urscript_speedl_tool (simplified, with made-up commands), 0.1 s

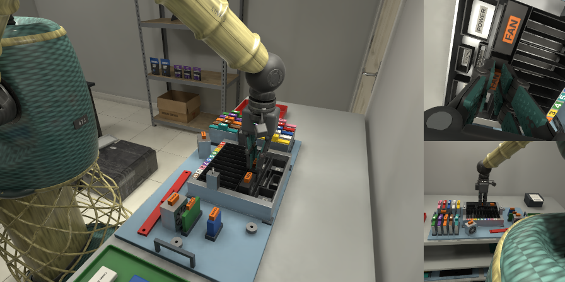R 115 394 570, 0 100 0, -90 -1 43, 12. Base. Camera 1372, 0 51 86, 100 1 0

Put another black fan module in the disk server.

speedl(in_tool([-0.004, 0.000, 0.010, 0.00, 0.00, 0.00]), a=5)
rq_move(197)
set_base([0.000, 0.000, 0.00])
